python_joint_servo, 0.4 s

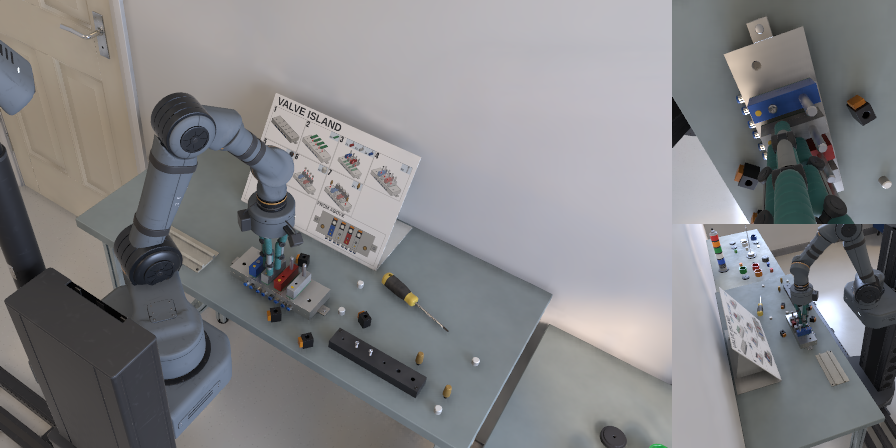R joints -55 78 13 128 -12 45 -150, 404 21 932, 1 0 -100, 91 42 1, 14. Torso joints 736. Base. Camera -434 -607 2087, 63 35 -69, 55 -83 7
arm.servo_j([-0.953, 1.357, 0.222, 2.232, -0.202, 0.792, -2.614])
arm.gripper.move(0.014)
torso.move(0.736)
base.move(0.000, 0.000, 0.000)

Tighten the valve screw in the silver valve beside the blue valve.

arm.servo_j([-0.925, 1.319, 0.213, 2.247, -0.213, 0.788, -2.889])
